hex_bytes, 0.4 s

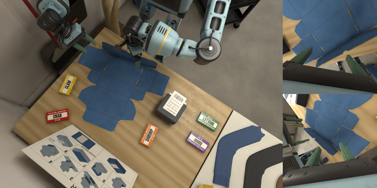R -225 807 480, 59 80 -8, -78 54 -30, 61. L -5 840 448, 0 100 -9, -37 9 93, 110. Base. Camera 1766, 4 96 28, 100 -4 0

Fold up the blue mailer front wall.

8429FD74295194EA7472D8449A57E384583BAEC000800800800
